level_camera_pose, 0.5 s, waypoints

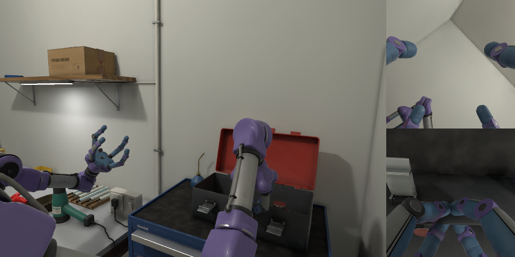R 206 359 705, 16 93 32, -33 -25 91, 7, tips 0 -12 178, 11 -2 178, -2 14 178, -13 2 179. L -345 208 1006, 60 -79 -12, -72 -60 35, 136, tips 0 77 179, 78 0 179, 0 -78 179, -78 0 179. Camera 1433, 0 15 99, 100 -1 0
R552590426516593532467475591007t500500500i500500500m500500500r500500500 L414552501560421488428440535136t500500500i500500500m500500500r500500500

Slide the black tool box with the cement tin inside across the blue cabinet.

R552590426517593533466474590031t500485499i519501501m502520501r479499500 L414552501560421489428440535136i501500500m500500499
